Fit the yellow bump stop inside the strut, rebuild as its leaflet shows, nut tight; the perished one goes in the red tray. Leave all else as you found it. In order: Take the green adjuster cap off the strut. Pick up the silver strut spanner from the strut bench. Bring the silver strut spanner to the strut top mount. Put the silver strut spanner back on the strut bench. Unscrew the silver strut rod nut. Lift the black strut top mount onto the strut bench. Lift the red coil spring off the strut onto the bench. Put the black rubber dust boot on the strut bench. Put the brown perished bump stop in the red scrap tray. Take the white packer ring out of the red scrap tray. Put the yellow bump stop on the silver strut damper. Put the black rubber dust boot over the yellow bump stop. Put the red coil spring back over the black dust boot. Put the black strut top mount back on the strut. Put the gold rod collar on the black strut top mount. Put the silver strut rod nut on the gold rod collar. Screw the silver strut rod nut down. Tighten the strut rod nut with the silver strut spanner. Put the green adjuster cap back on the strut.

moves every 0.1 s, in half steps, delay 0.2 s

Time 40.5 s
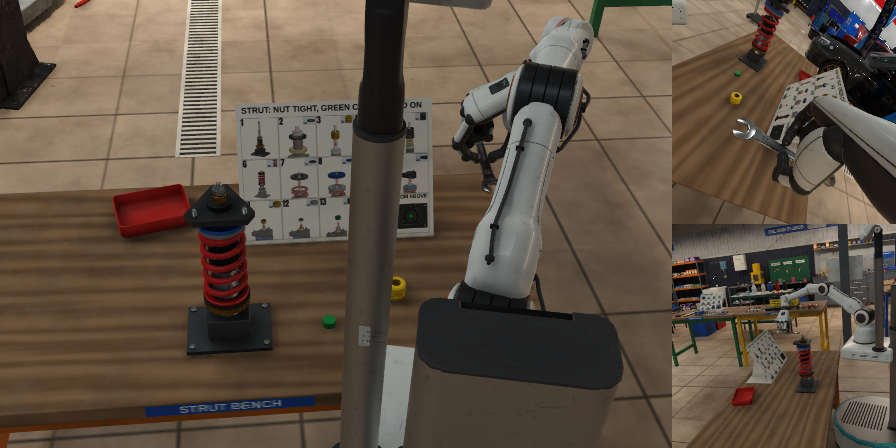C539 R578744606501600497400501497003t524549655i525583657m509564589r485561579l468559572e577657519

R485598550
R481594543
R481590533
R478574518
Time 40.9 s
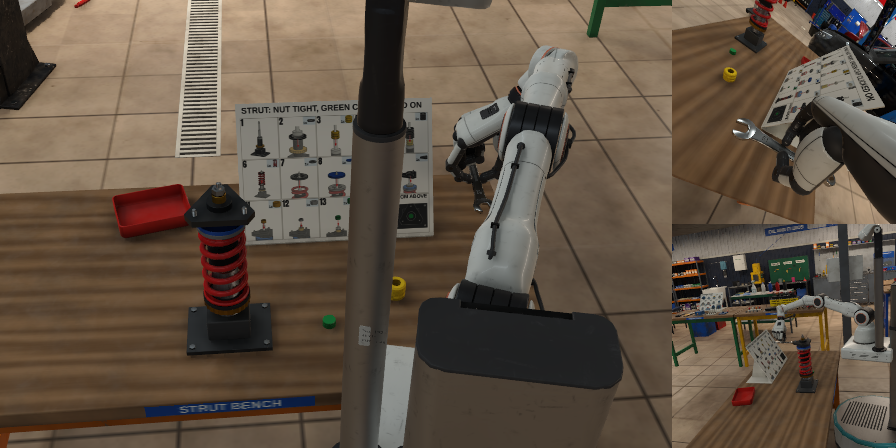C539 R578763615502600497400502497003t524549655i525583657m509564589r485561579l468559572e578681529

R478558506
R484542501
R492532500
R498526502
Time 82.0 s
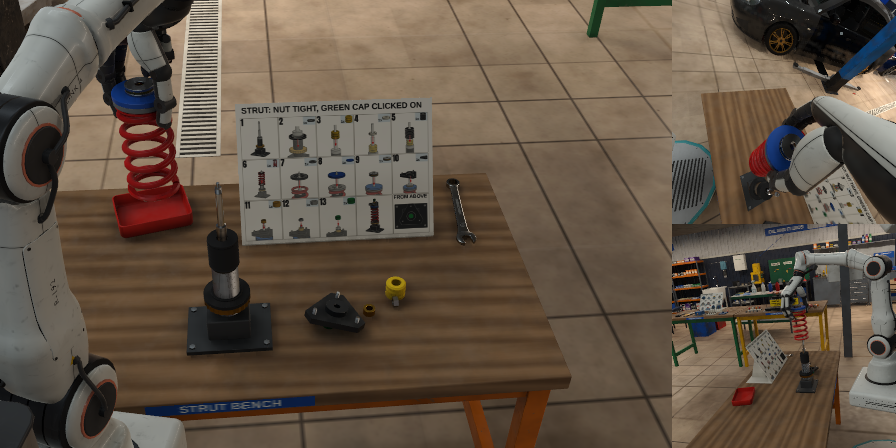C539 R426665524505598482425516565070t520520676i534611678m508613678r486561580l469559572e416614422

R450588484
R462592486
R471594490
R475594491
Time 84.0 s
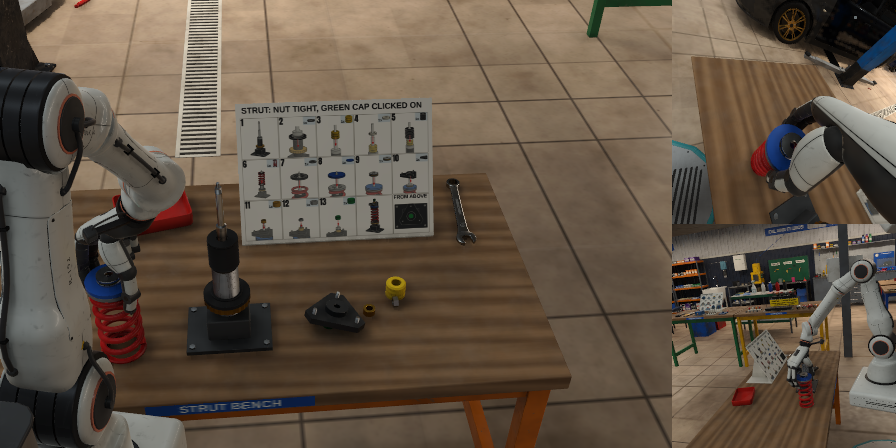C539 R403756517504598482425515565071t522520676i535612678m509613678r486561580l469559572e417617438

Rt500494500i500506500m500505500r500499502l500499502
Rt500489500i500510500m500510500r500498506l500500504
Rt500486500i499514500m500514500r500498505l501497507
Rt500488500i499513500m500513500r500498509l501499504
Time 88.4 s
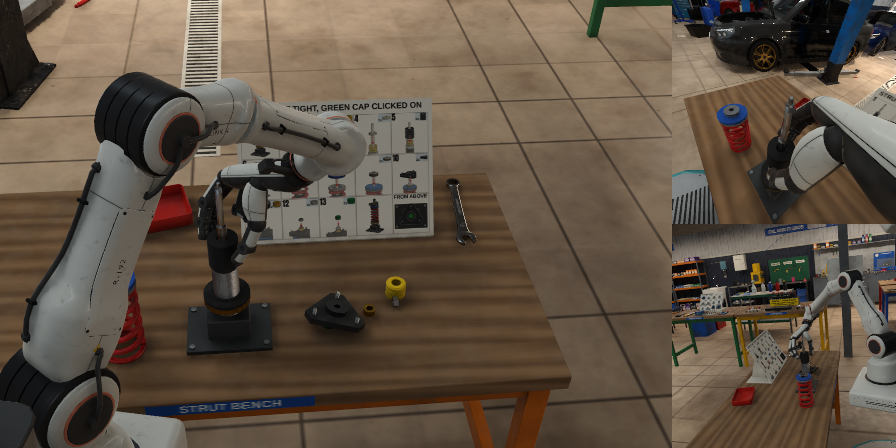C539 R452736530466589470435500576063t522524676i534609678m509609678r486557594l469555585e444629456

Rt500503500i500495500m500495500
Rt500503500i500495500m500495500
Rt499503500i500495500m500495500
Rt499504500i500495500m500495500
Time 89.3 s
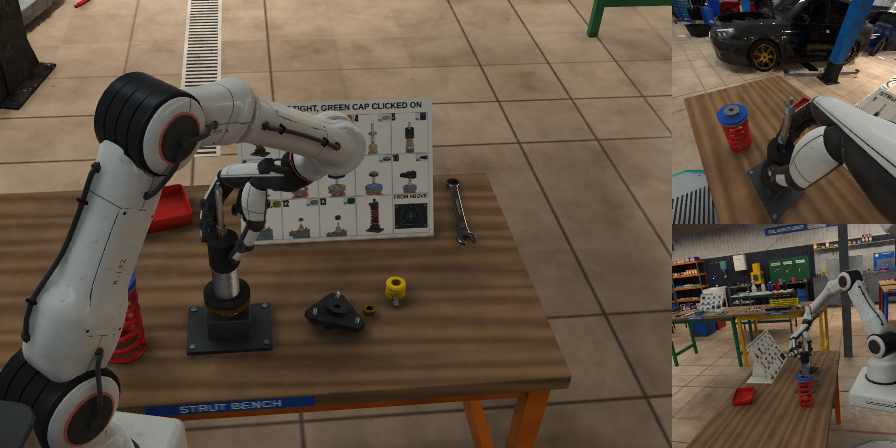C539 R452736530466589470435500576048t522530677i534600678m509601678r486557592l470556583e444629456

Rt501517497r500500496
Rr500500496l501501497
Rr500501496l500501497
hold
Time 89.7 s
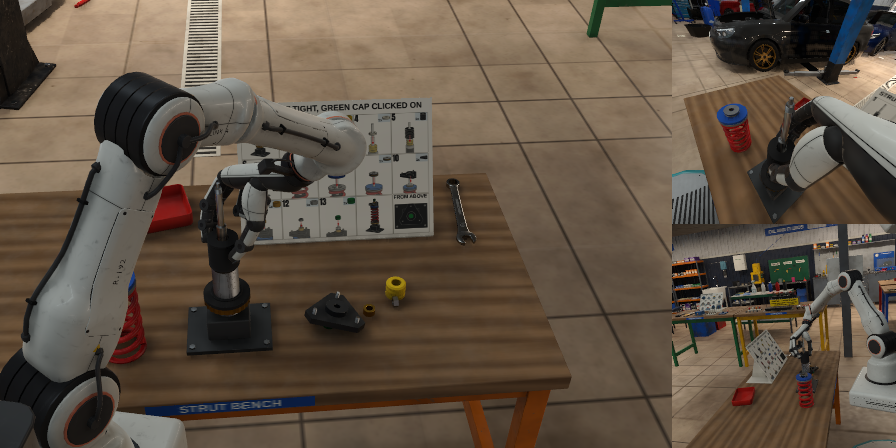C539 R452736530466589470435500576047t522531676i534599678m509600677r486557587l470557579e444629456

Rr500501496l500501497
R498500498
Rr499501497l500501497
hold
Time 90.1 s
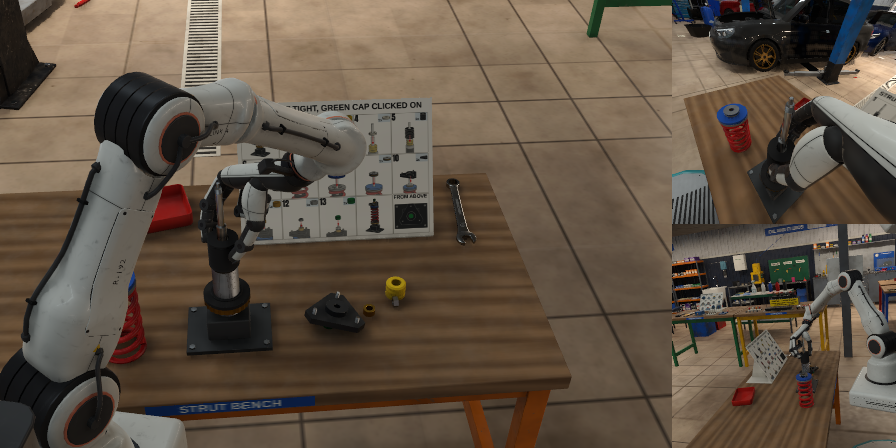C539 R452736530466589470435500576047t522531676i534599678m509600677r486558583l470558575e444629456

Rm500491498r499502498l500501498
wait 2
R498482500r500502499
R498460500
R498428500
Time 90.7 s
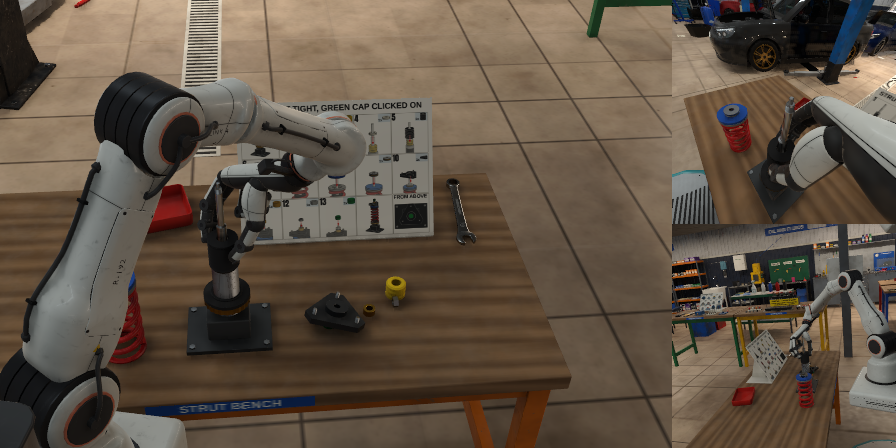C539 R452736530466589470435500576047t522531676i534599678m509600678r486560580l469560572e444629456

R496406499
R496394499
R498390500
R500390500
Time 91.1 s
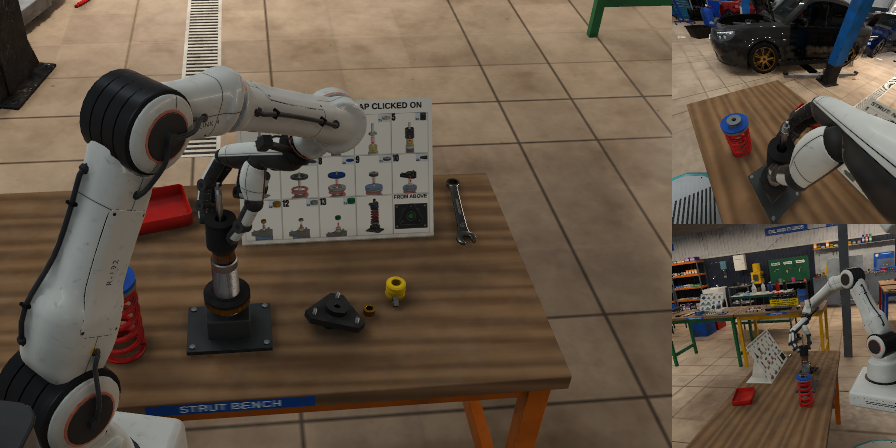C539 R451723531466589471435500576047t521531676i534599678m509600678r486561579l469560572e441626452

R500390500
R493390503498498502500
R478400508498496502500
R445448521498490502500
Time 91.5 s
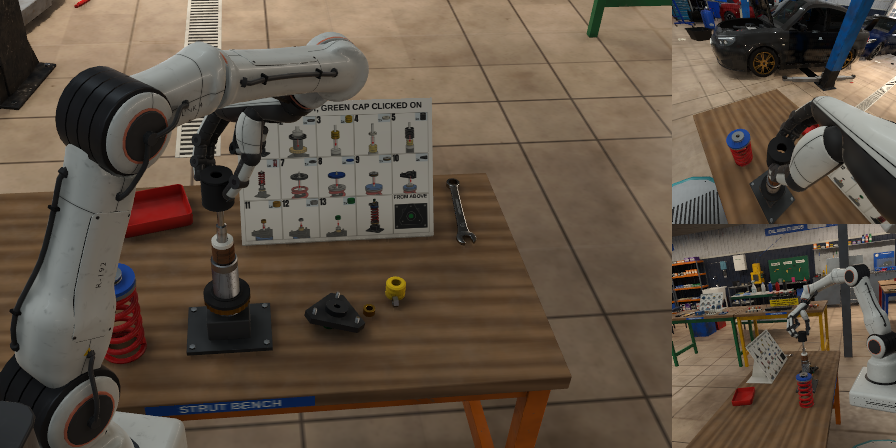C539 R451699531466590471435500576047t521531676i534599678m509600678r486561579l469560572e437622447

R415502533498486502500
R404534539498486502500
R402542539500486502500
R404548541502486502500
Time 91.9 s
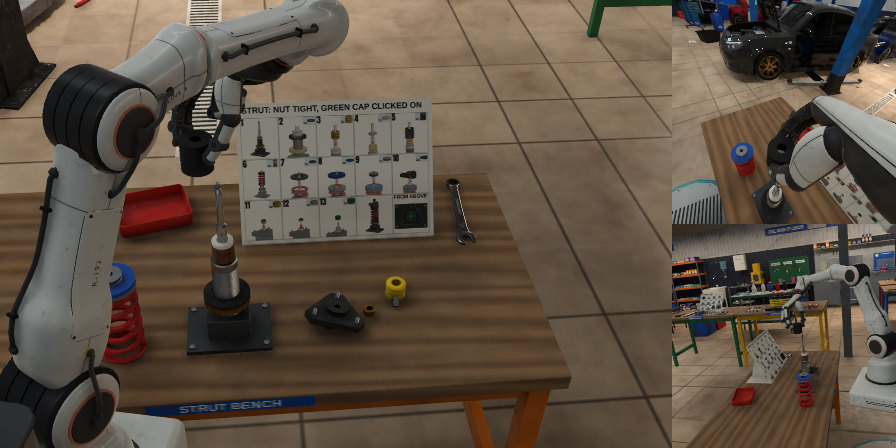C539 R441688535468589468430501572047t521531676i534599678m509600678r486561579l469560572e433622448

R411550545502488502500
R413554543502490500500
R419560536504490501500
R422568533504490503500
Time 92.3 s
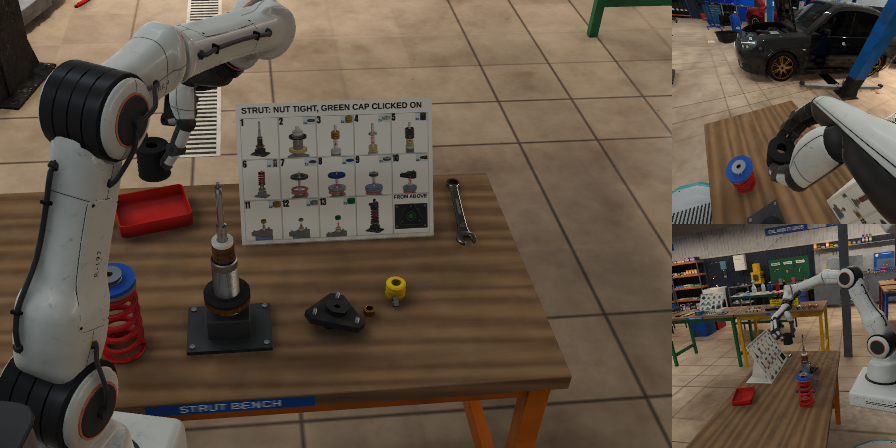C539 R421698545471589464423501564047t521531676i534599678m509600678r486561579l469560572e430625456

R424576531504490503500t502517497
R431582528504492501500
R438586524504494501500
R445588521502494500500
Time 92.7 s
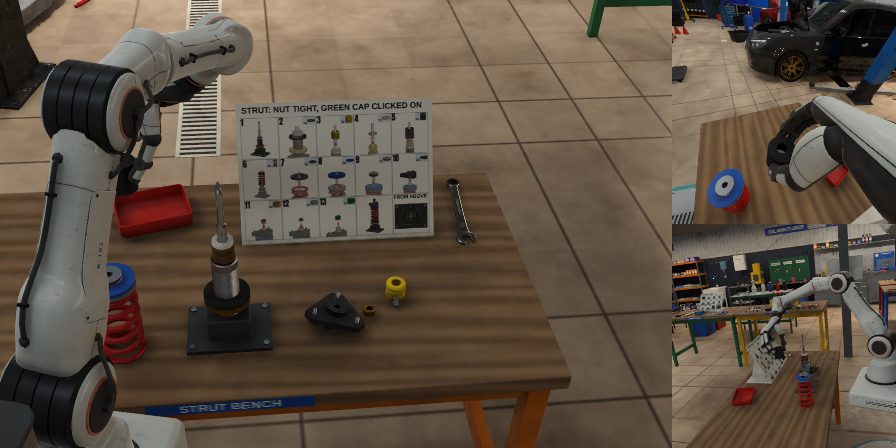C539 R406711552474589461418501558047t521531676i534599678m509600678r486561579l469560572e426630466

R447592518502494500500
R456598513504496501500
R465600511504496501500
R473604511
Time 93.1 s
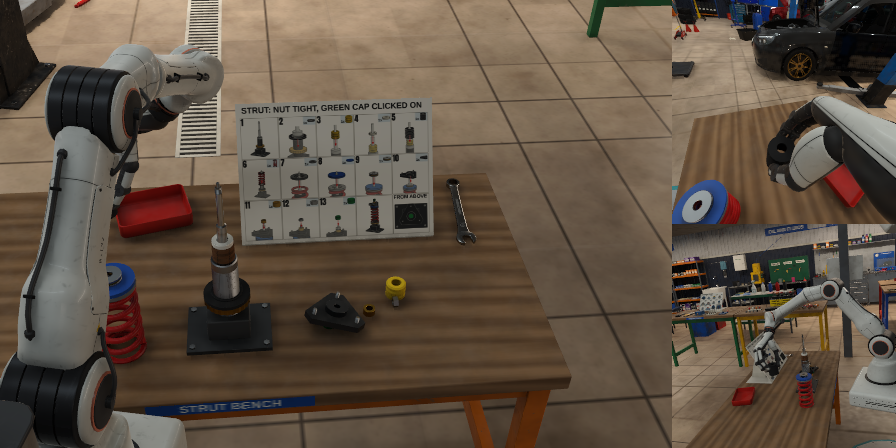C539 R391732558477589459414502552047t522531676i534599678m509600678r486561579l469560572e423637476

R480610510502498500500
R486610507
R491610504504500501500
R498596500
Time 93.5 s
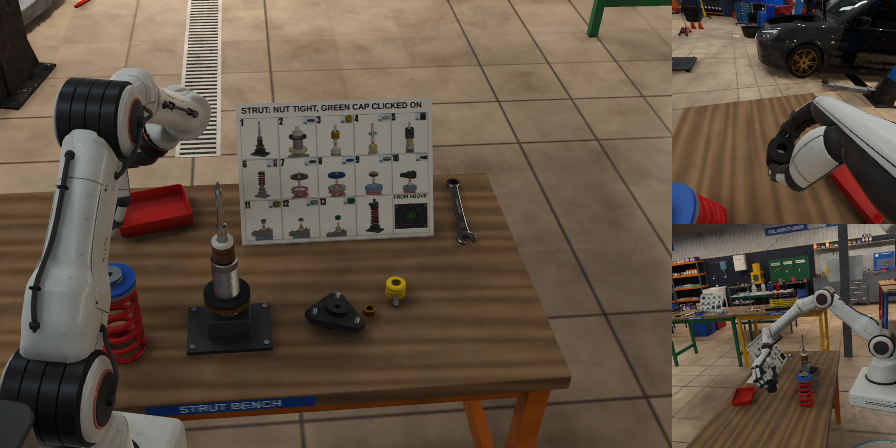C539 R385755560479589459413502549047t522531676i534599678m509600678r486561579l469560572e421647486

R500580498
R500554498
R500534498t501513498i499494499m500493498
R500514498t500504500i500498500m500498500
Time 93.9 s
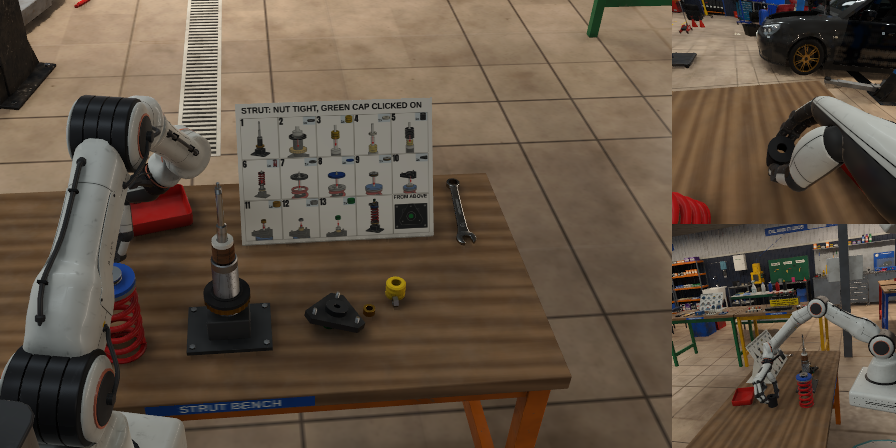C539 R383776561478589459413501548047t522531676i534599678m509600678r486561579l469560572e421658494

R502504498t500499500i500501500m500501500
Rt499499500i500501500m500502500
Rt499499500i500502500m500502500
Rt499498500i500502500m500503500
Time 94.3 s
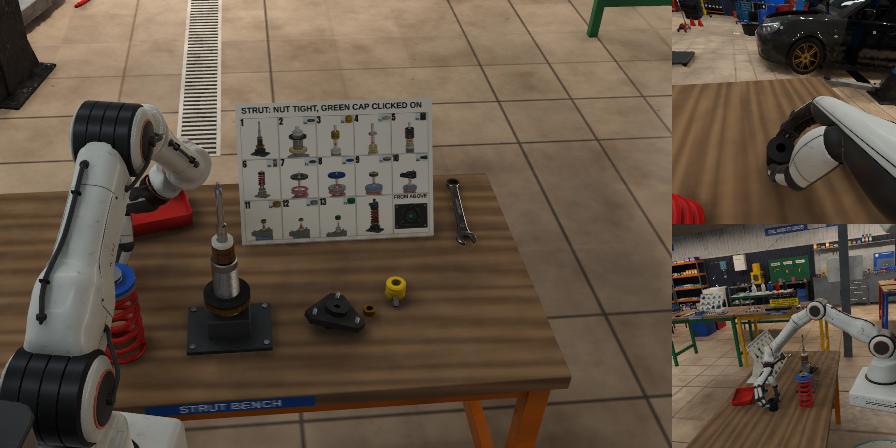C539 R383780561478589460413501549049t523530677i534600678m509600678r486561579l469560572e422660495

Rt499495500i500506500m500506500r500499502l500499502
Rt499492500i499509500m500509500r500500505
Rt499494500r500498505l501497507
Ri500504500r500497509l501498504
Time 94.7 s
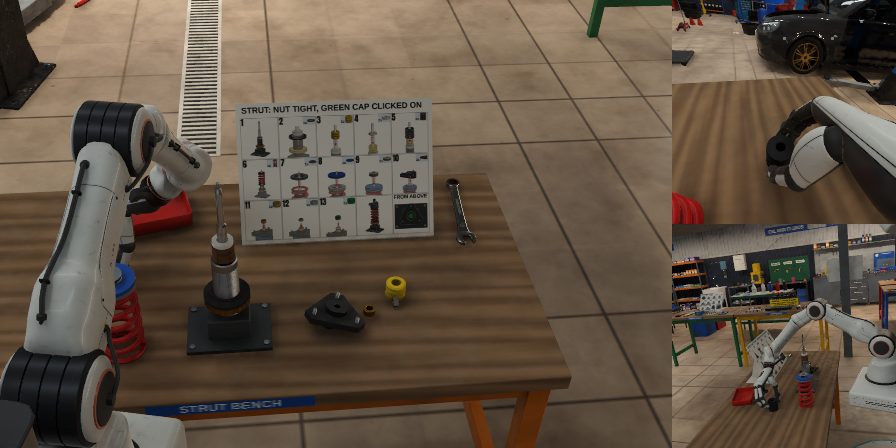C539 R383781561478589460413501549055t522527677i534604678m509604678r486561580l469559572e422660495

Rl501498507
Rr500501505l501499506
Rr500500503l501499506
Rr500500503l500500503
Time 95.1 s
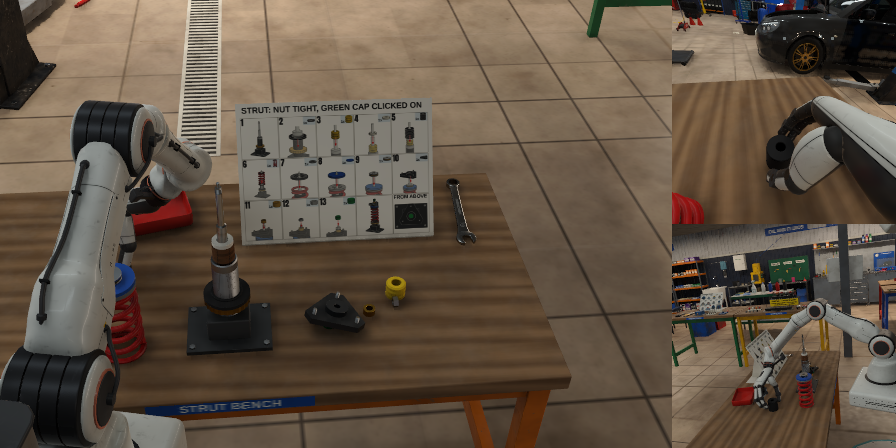C539 R383781561478589460413501549068t521521677i534611678m509611678r486558589l469556579e422660495

Rr500499502l500500501
hold
Rr500499501
R500496498t500501500
R500480498
R501458496
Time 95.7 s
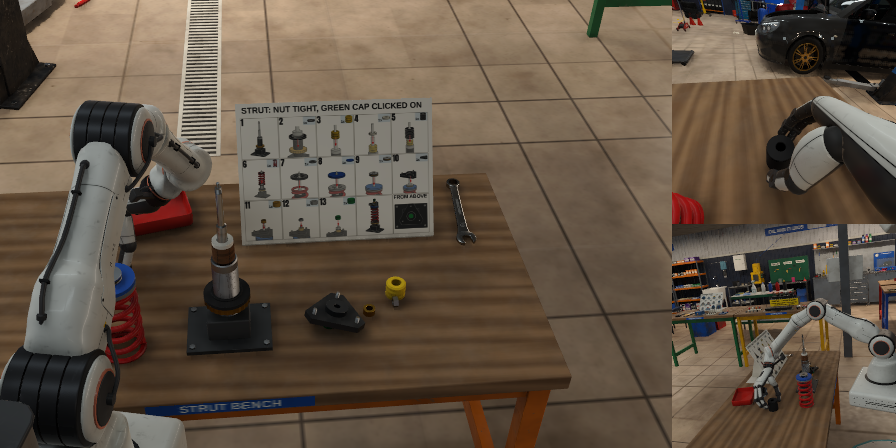C539 R383780561478589460413501549068t521521677i534611678m509611678r486557593l469556585e422660495

R501430496
R501408496
R502392498
R503392496
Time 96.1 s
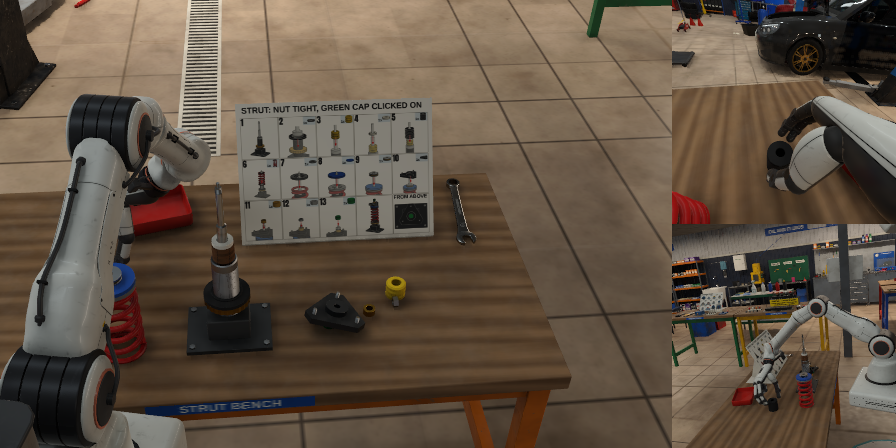C539 R383772561478589460413500549068t521522677i534611678m509611678r486557594l469556585e421655492

R507388497
R515390495498502502500t500503500i500497500m500497500
R531392488498504502500t500505500i500495500m500495500
R545402479498506502500t500505500m500495500
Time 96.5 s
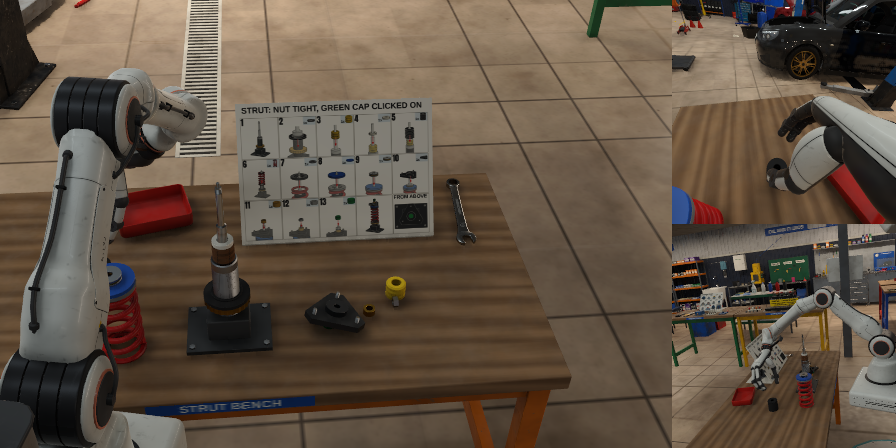C539 R384750560478590461413500549068t521522677i534611678m509611678r486557594l469556585e421644483

R559410473498508500500t500505500i500496500m500495500
R568418469498508500500i500498500m500498500r500500499
R574426466496510501500t500501500i500498500m500498500r499500500
R581430464496510501500t500503500i500498500m500498500r500500499
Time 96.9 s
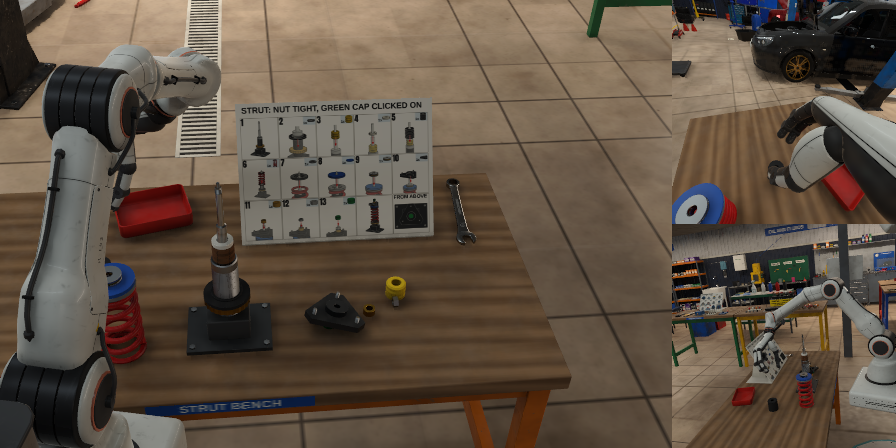C539 R393728557476590463416500554057t521527677i534606678m509606678r486557594l469556585e423634473

R585430463498510500500t500500499i500499500m500499500r500500501
R586428461498512500500
R584430460496510499500t500499500i500501500m500501500
R586430459496510499500
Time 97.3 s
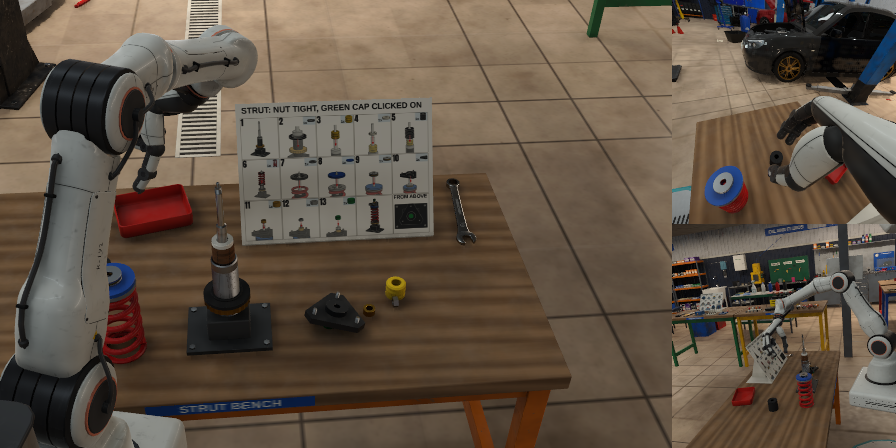C539 R409713550473589465420499560052t521530677i534603678m509603678r486557594l469555584e428627462

R584432460498510500500
R584428458498510500500r500500499
R586430459496510499500
R586438461496512499500
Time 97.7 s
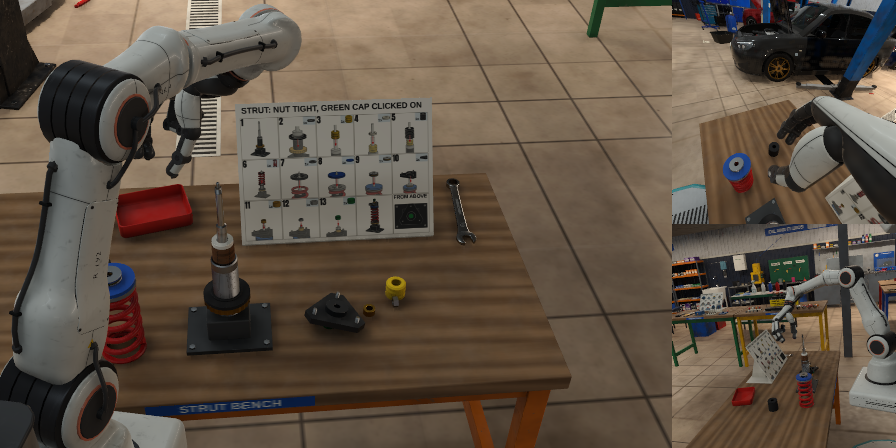C539 R427698542469589467426499567054t521529677i534604678m509604678r486557594l469556584e431623452

R583472464498510500500
R577512465498510500500
R548562477496506499500
R519594490
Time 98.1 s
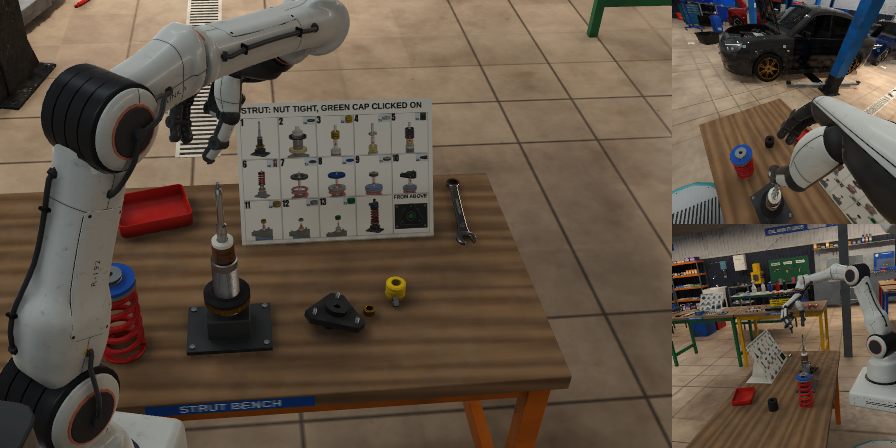C539 R445686534467590471433499574054t521529677i534604678m509604678r486557594l469555584e434622447

R503610496
R500610498
R500608498
R500604498
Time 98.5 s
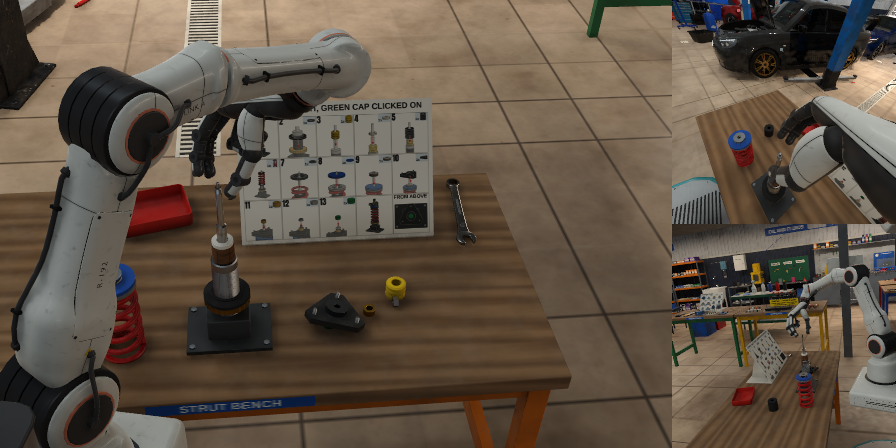C539 R451704531465589470435500576054t521529677i534604678m509604678r486557594l469555584e438623449

R501598496
R499586496
R501564496
R500544498
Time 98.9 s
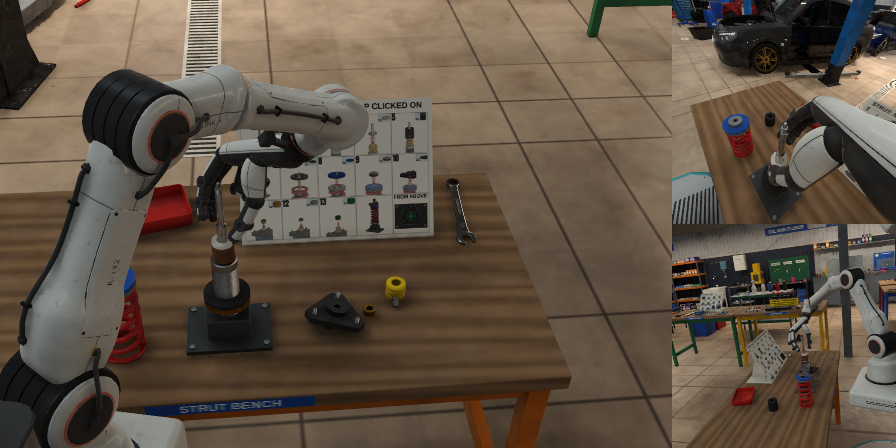C539 R452727530465589469434501575054t521529677i534604678m509604678r486557594l469555584e443628454

R500522498
hold
R500498498
Rt500503500i500498500m500497500
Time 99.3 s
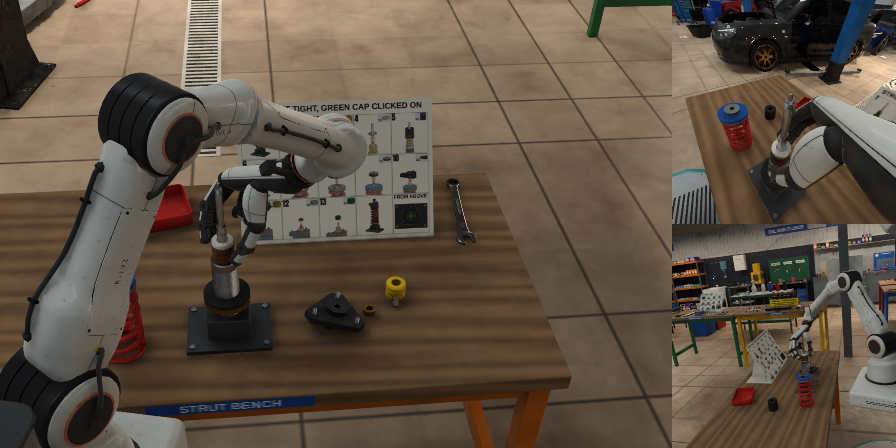C539 R452738530466589469434501575054t521529677i534604678m509604678r486557594l469555584e445630457

Rt500505500i500495500m500495500
Rt500505500m500495500
Rt500505500i500495500m500495500
Rt500504500i500495500m500495500
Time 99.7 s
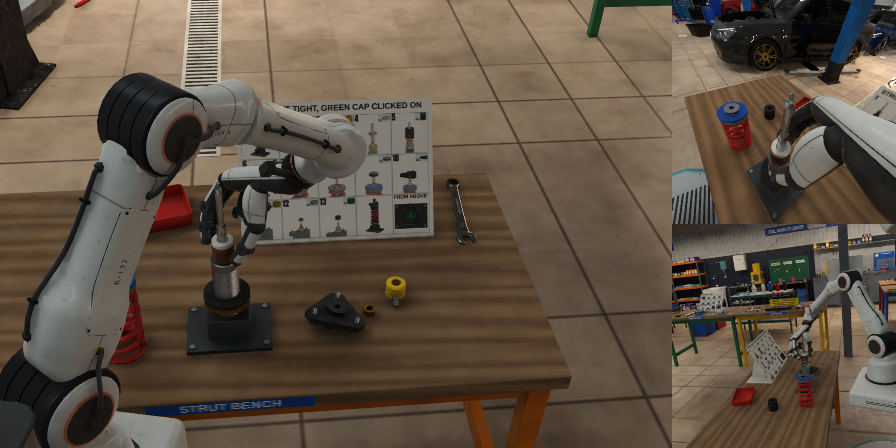C539 R452738530466589470435501576049t522531677i534602678m509601678r486557594l469555584e445630457

Rt500504500i500495500m500495500
Rt500504500i500495500m500495500
Rt500504500i500495500m500495500
Rt500505500i500495500m500499500
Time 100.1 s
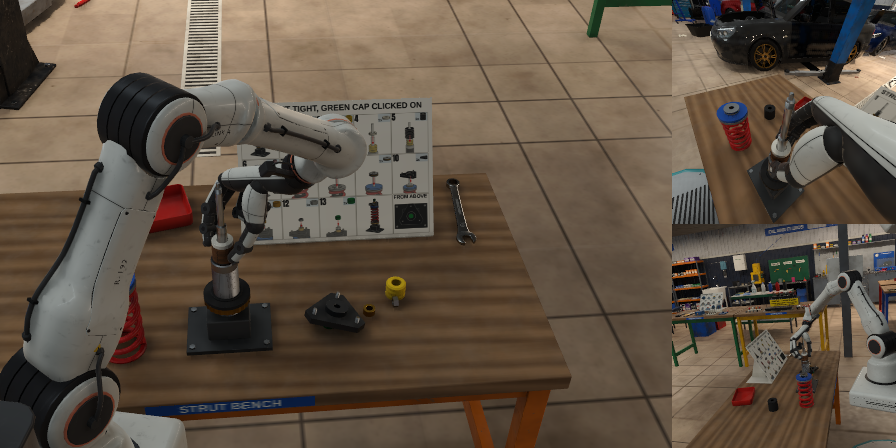C539 R452738530466589470435501576037t522537677i534596678m509595678r486557594l469555584e445630457

Rt500502500i500499500m500499500
Rt500506498i499498499m500497498r500501499l501500499
Rt500511497i499496499m500494498r500500496l501501496
Rt501513496i499494498m500493497r500500496
Rt501512497r500500496l501501496
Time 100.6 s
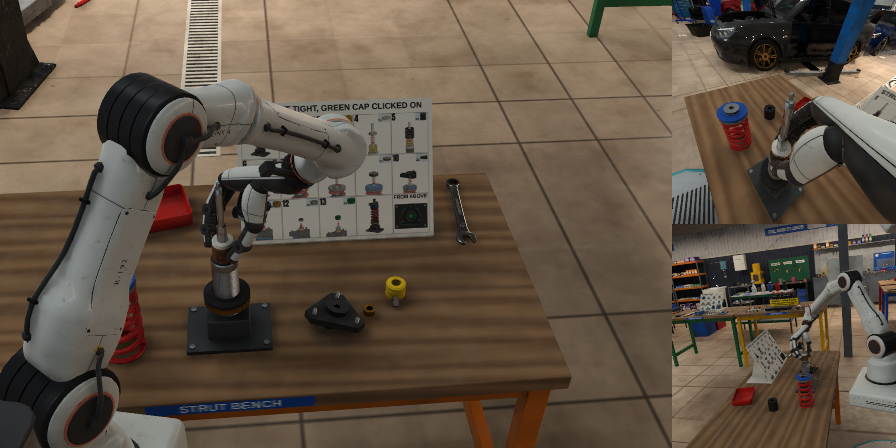C539 R452738530466589470435501576032t522539677i534593678m509593678r486557593l470556584e445630457

Rt501512497i499494498m500493498r500500496l501501497
Rr500500496l501501497
Rr500501496l500501497
R498494498r500501496l500501497
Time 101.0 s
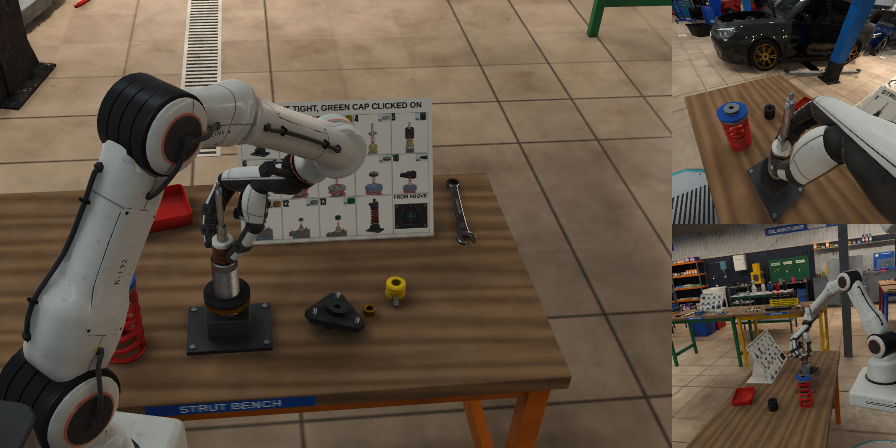C539 R452738530466589470435501576031t522540676i534592678m509592678r486557587l470557579e445630457

R498480498
R499458496r499501496l500501497
R498430498
R498408500
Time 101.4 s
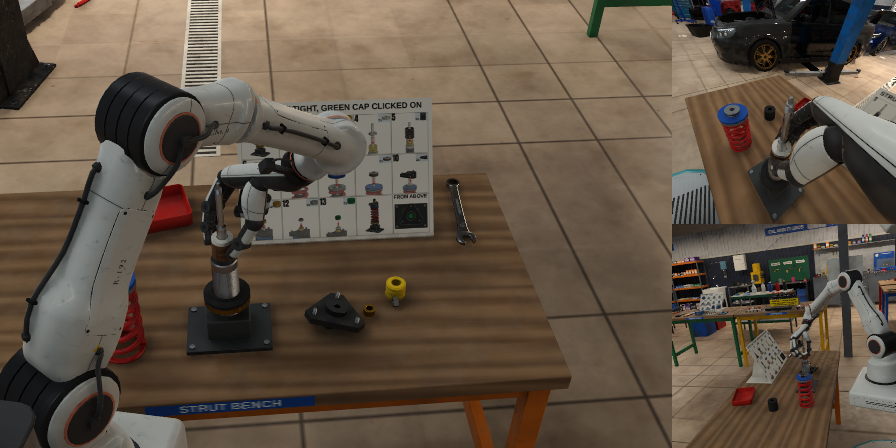C539 R452735530466589470435501576031t522540676i534592678m509592678r486558583l470558575e444629457

R498396500r500502498l500501499
R498392500
R500392498
R502390498
